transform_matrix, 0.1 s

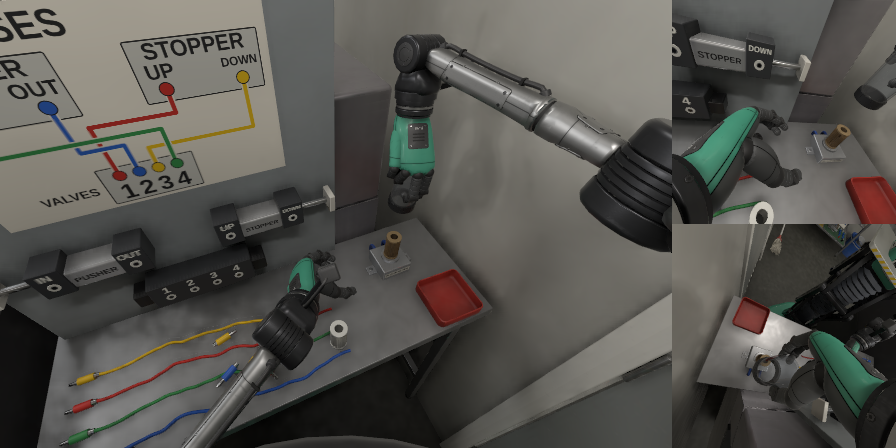R 548 -158 260, 37 5 -93, -92 -8 -37, 46, tips 15 17 124, 24 79 126, 6 77 125, -10 43 56, -22 42 51. L 420 -20 126, 39 -65 -65, -86 -52 0, 66, tips 15 -6 124, 24 -88 126, 6 -87 125, -10 -40 66, -22 -39 59. Base. Head -2 47. Camera 80 -3 640, 68 -2 -73, -3 -100 0
right matrix: 0.091 -0.925 0.369 0.548 -0.996 -0.078 0.050 -0.158 -0.017 -0.372 -0.928 0.260; gripper: 0.046; thumb: 0.015 0.017 0.124; index: 0.024 0.079 0.126; middle: 0.006 0.077 0.125; ring: -0.010 0.043 0.056; little: -0.022 0.042 0.051
left matrix: 0.334 -0.856 0.395 0.420 -0.556 -0.517 -0.651 -0.020 0.761 -0.002 -0.649 0.126; gripper: 0.066; thumb: 0.015 -0.006 0.124; index: 0.024 -0.088 0.126; middle: 0.006 -0.087 0.125; ring: -0.010 -0.040 0.066; little: -0.022 -0.039 0.059
base: 0.000 0.000 0.000
head: -0.034 0.819

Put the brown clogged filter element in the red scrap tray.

right matrix: 0.092 -0.904 0.418 0.557 -0.996 -0.076 0.055 -0.164 -0.018 -0.421 -0.907 0.296; gripper: 0.031; thumb: 0.018 0.046 0.117; index: 0.022 0.060 0.122; middle: 0.005 0.062 0.120; ring: -0.010 0.042 0.056
left matrix: 0.329 -0.862 0.387 0.457 -0.560 -0.508 -0.655 -0.063 0.761 -0.001 -0.649 0.112; index: 0.024 -0.087 0.126; ring: -0.011 -0.040 0.066; little: -0.021 -0.039 0.059
head: -0.035 0.819
